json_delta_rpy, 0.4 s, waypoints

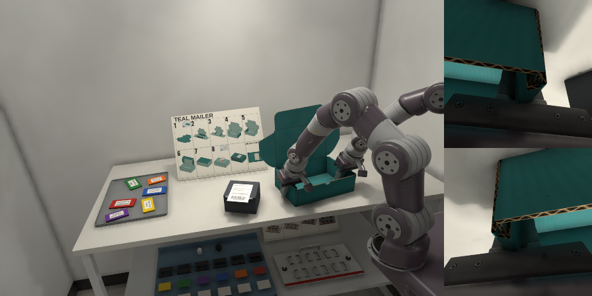R 495 38 23, 38 3 -93, -5 100 1, 14. L 486 287 23, 39 3 -92, -5 100 1, 13. Base. Camera -391 717 659, 89 -19 -41, -25 -96 -9

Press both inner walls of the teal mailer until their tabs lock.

{"right": {"position": {"x": 1.2, "y": -2.5, "z": -11.4}, "rotation": {"roll": -1.9, "pitch": -1.5, "yaw": 0.0}, "grip": 0.12}, "left": {"position": {"x": 1.8, "y": -1.1, "z": -9.4}, "rotation": {"roll": 0.6, "pitch": -1.7, "yaw": 0.0}, "grip": 0.11}}
